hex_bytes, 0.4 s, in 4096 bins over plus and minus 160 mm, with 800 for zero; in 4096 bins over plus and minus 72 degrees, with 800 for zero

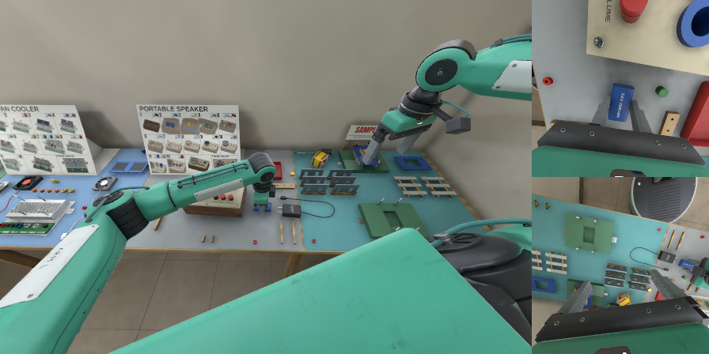R 322 318 361, 0 100 0, -94 0 -34, 110. L -13 587 369, 0 100 0, 8 0 100, 36. Base. Head -20 49. Camera 615, 0 75 66, 100 0 0

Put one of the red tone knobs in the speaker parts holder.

80080080080080080000080480284B8048017FF8B6800800800800800
